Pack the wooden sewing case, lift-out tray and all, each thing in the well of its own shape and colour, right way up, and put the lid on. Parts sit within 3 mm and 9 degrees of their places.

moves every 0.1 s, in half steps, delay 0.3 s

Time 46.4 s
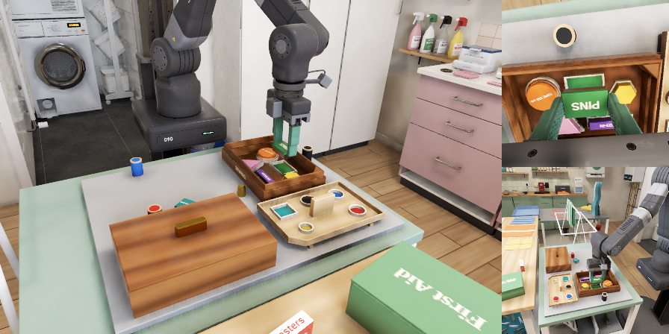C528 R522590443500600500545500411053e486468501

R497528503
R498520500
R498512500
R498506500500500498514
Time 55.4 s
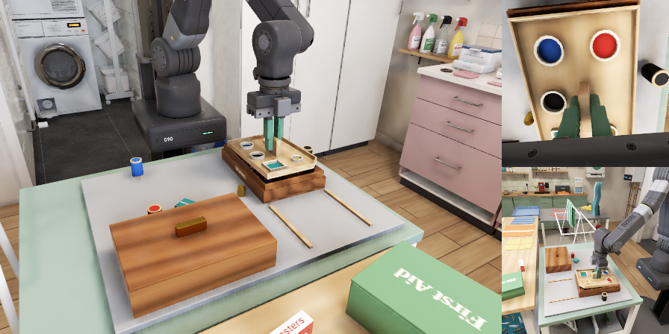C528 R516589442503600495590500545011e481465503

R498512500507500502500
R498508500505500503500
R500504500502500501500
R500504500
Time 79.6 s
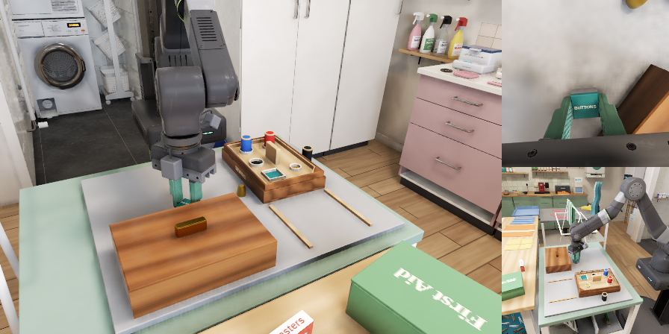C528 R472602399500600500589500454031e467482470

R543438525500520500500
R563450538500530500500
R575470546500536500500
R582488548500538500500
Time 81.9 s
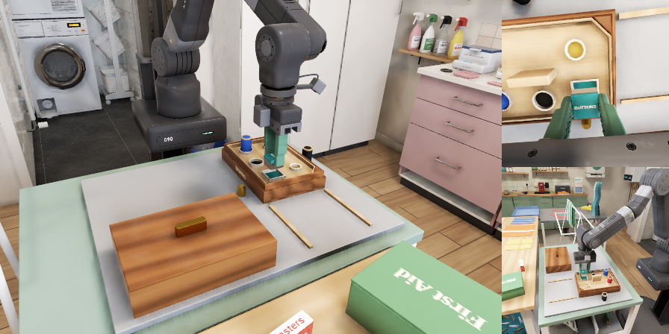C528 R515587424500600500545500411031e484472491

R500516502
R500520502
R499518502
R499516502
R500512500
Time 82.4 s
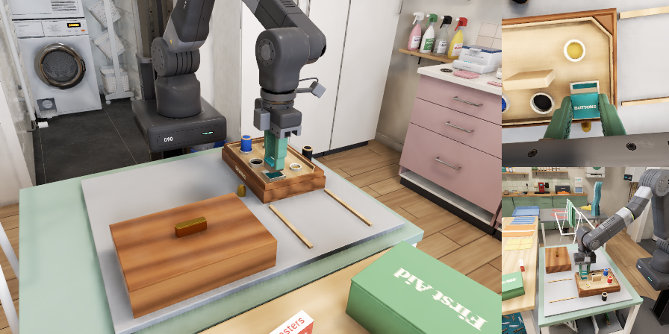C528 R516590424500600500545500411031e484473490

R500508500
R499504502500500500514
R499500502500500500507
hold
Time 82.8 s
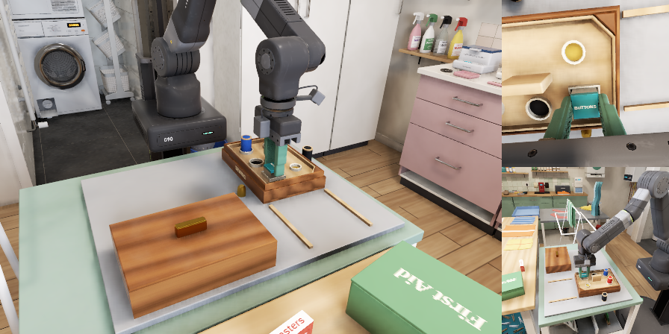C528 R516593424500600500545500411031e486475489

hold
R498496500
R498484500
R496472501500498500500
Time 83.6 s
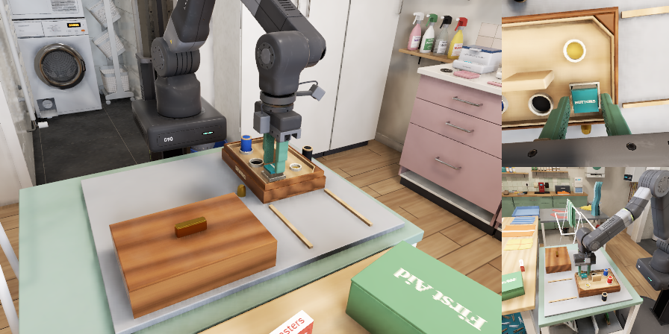C528 R515590424500600500546500411038e485474489

R439498478500476500500
R450502481500480500500
R469508489498488500505
R485512496
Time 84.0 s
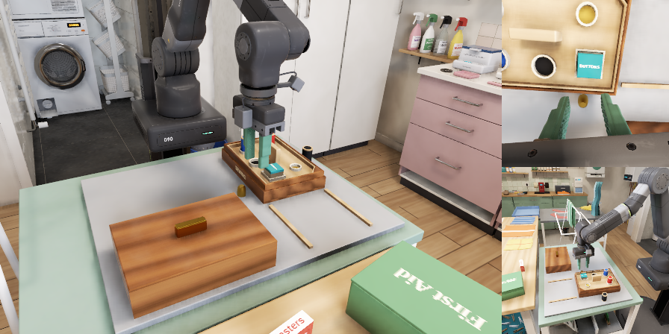C528 R504586419500600500560500420038e479472489

R496508499
hold
R499500502500500500500
hold
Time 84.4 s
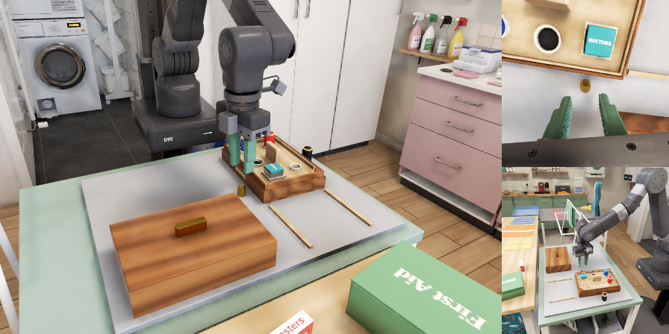C528 R498588417500600500566500425033e476472487

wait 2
R500508502
R500520502
R500534502
R500540502
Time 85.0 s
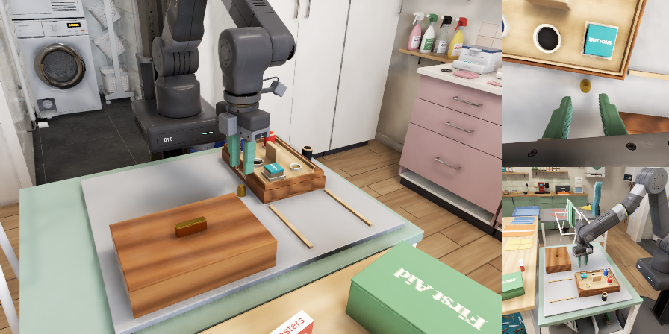C528 R498589417500600500566500425033e476472486

R500538502
R499532502
R498524500
R498518500
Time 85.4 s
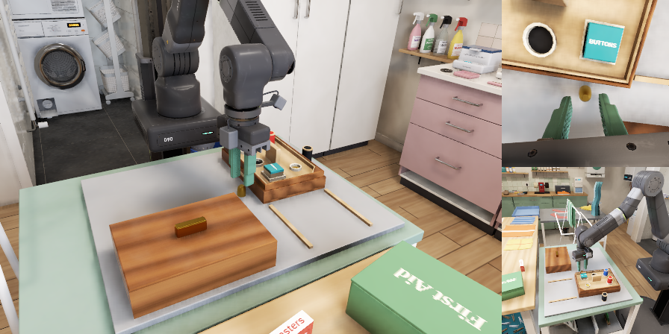C528 R499596417500600500566500425033e478475483

R500510502
hold
R499498502
R498498500500500500481
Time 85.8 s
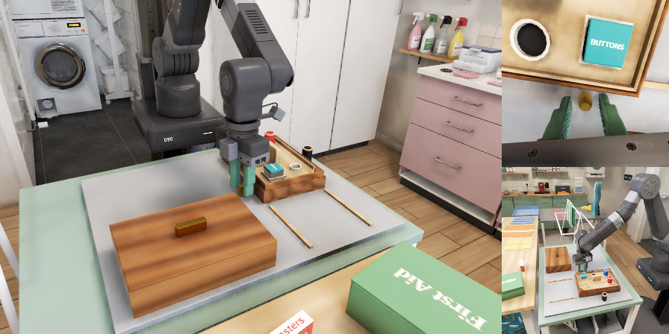C528 R498601417500600500566500425033e480478481

hold
hold
hold
hold
hold
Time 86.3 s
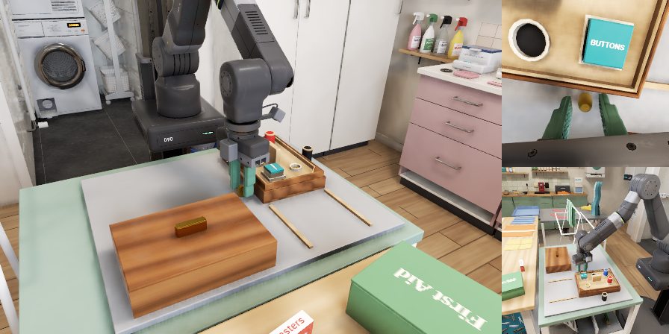C528 R499602417500600500566500425033e480478480

R499496502
R499484502
R500466502
R502442501500494500500
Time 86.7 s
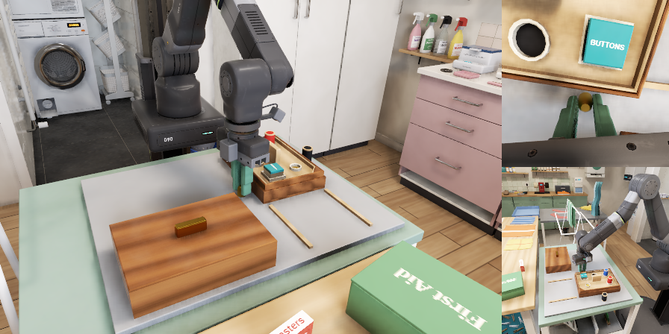C528 R499602417500600500566500425017e480478480

R505424505500490500500
R513412509500486500500
R525410517500480500500
R547422526500478500500
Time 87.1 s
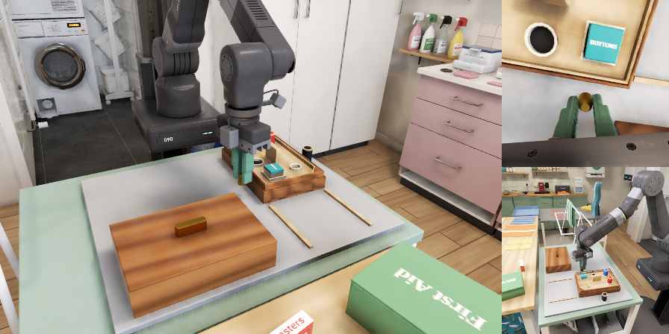C528 R499592417500600500568500427017e478475484

R564442534500478500500
R578470541502478500500
R583488544502478500500
R576500543500482500500
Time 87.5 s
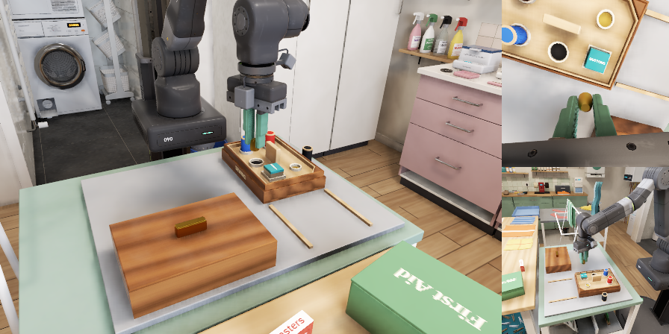C528 R507575421500600499578500437017e476468493

R564504536500486500500
R543518525
R522536513500498498500
R508552506500498498500
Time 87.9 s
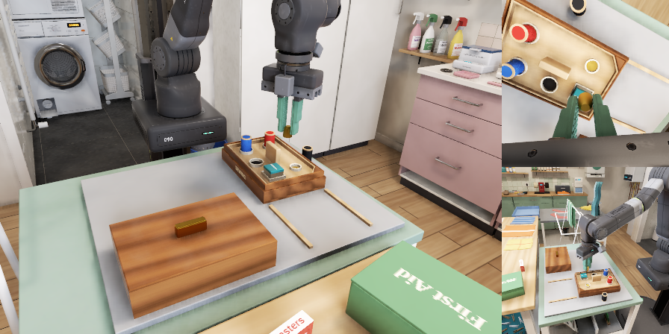C528 R524573430500600500586500450017e482467499

R500556502
R496546501
R496530501
R498512500
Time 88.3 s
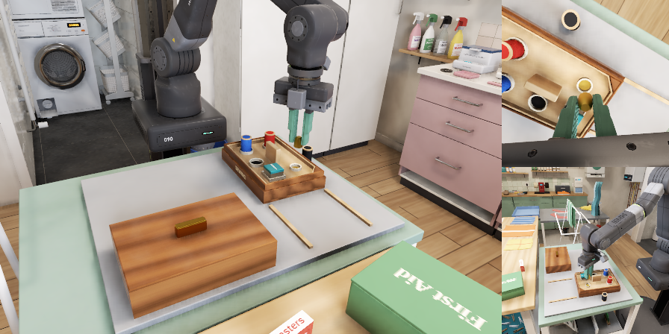C528 R529582433500600500588500452017e487470498

hold
hold
R497508503
R497518503
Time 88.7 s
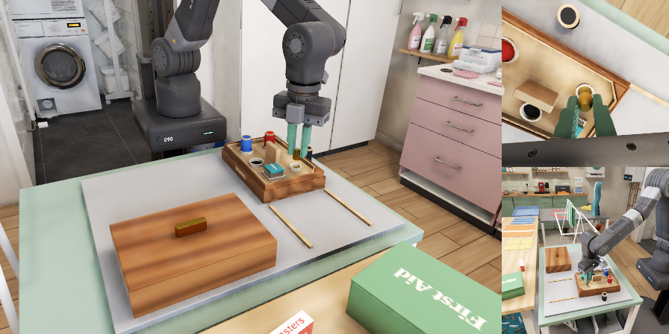C528 R529587433500600500588500452017e489473496

R498520500
R498518500
R498516500
R499514502
R499508502
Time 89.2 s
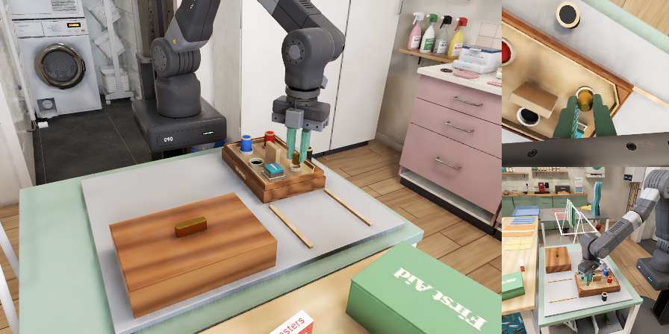C528 R528591433500600500588500452017e491474494

R498502500500500500514
R498500500500500500507
hold
hold
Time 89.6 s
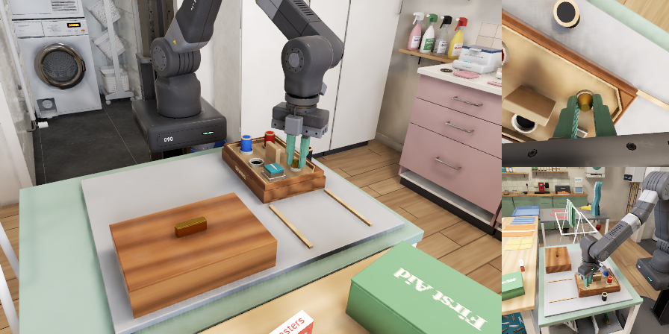C528 R528594433500600500588500452017e492475493

hold
hold
R498496500
R498480500
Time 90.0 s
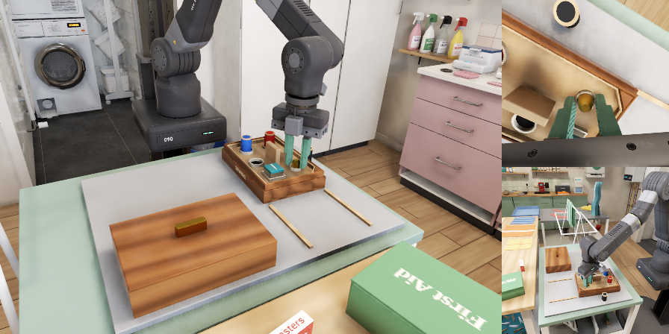C528 R528594433500600500588500452024e492475493

R500460502
R499440504
R502432510500502500516
R512446532500506500500
R522470558500510500500
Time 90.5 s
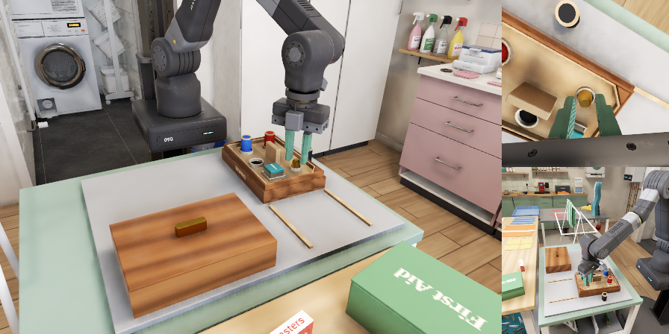C528 R528590433500600500588500452024e490474495

R532492583500516500500
R535508592500518500500
R529530575500516500500
R518546549500512500500
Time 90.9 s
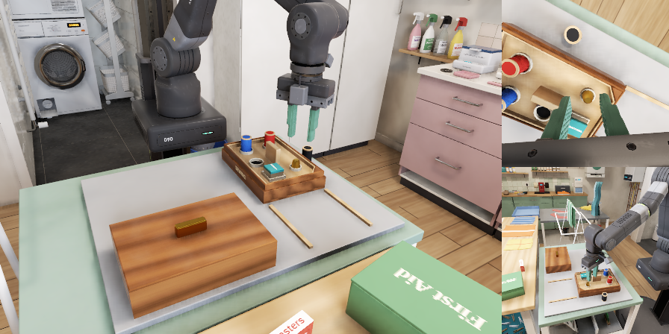C528 R531579439500600500586500448040e487468502

R508546525502508500500
R502534510
R498516500
hold
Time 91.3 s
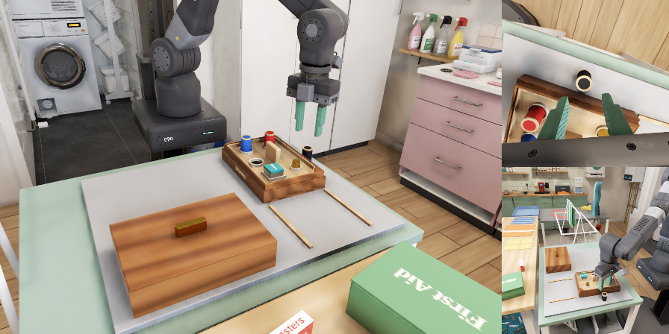C528 R538585455500600499579500439040e491467509

hold
hold
R499510502
R500524502
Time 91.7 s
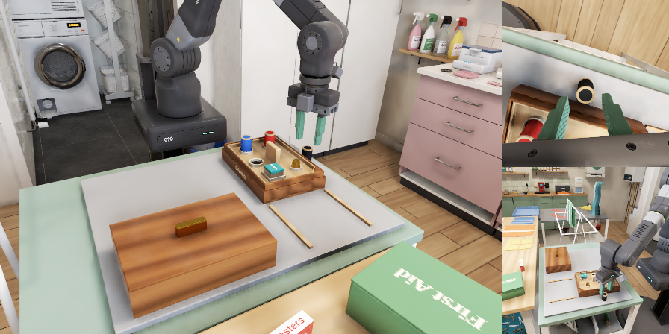C528 R538590456500600500578500437040e493469508

R500534500
R498536500
R496532501
R497522503
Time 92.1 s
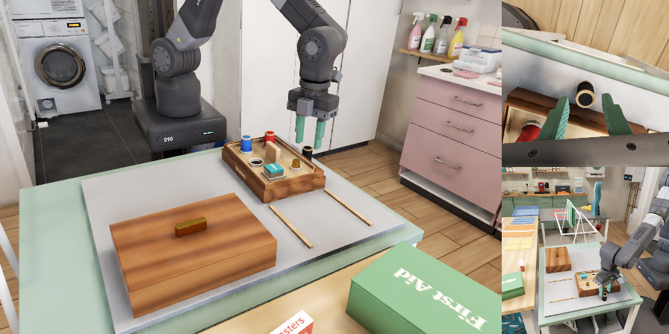C528 R538593456500600500578500437040e494470507

R499510502
R498502500
hold
R498498500500500498478
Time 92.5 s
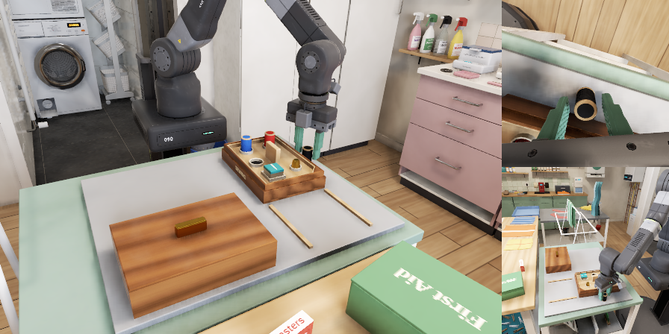C528 R538600456500600500578501437040e497473505

hold
hold
hold
hold
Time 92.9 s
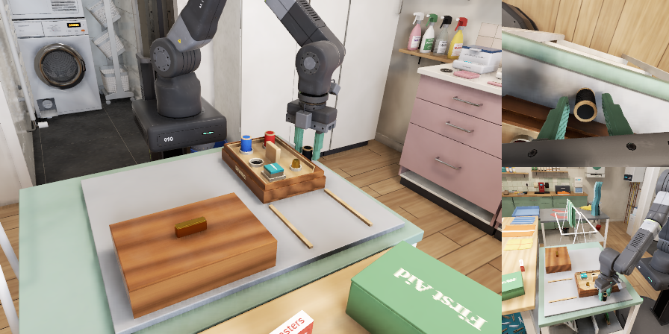C528 R538600456500600500578500437040e498473504

hold
R498490500
R498476500
R499454502
R499432502
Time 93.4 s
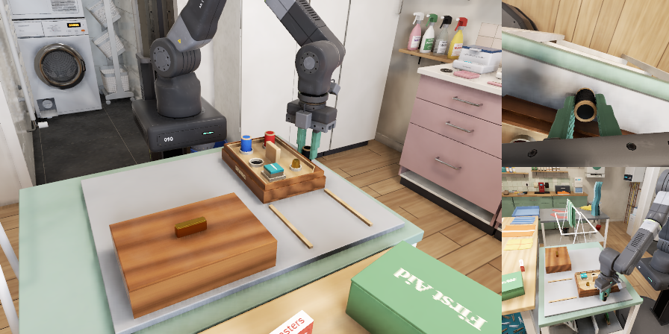C528 R538600456500600500578500437024e498473504

R494418499
R489412497500498502500
R476424487500494502500
R455450476500492500500
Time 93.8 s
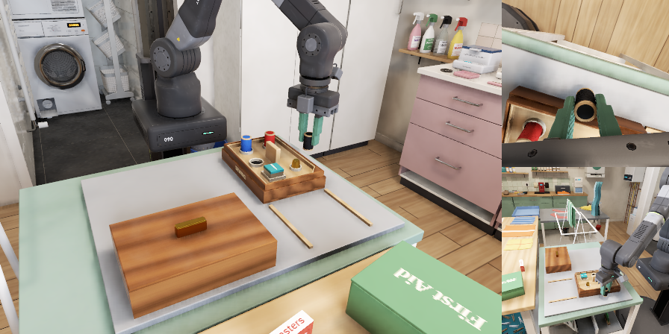C528 R538588456501600500578499437024e493469508

R434476465500490500500
R421490455500488500500
R416498452500486500500
R416500452498486500500
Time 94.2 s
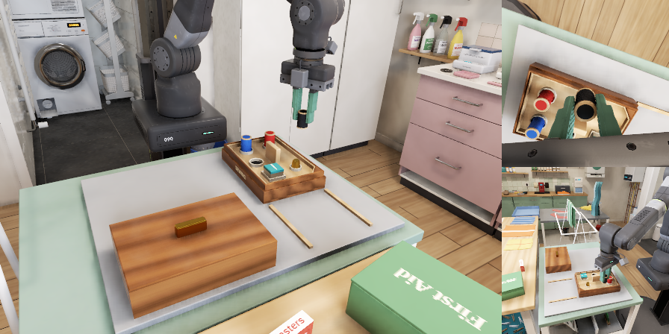C528 R531575452500600500581500441024e484463511

R424506457498490500500
R439512468500494502500
R460526479500496502500
R482540492
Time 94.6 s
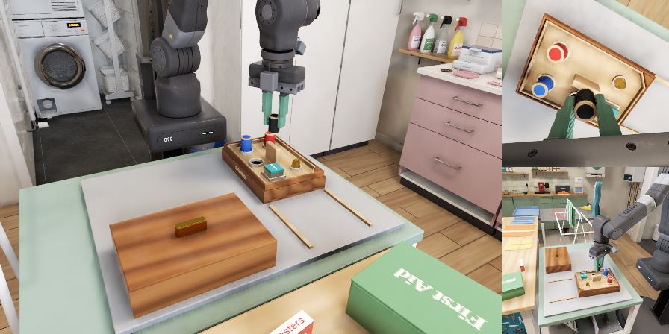C528 R514574441501600500586499450024e477462507

R494544499
R499534502
R499520502
hold
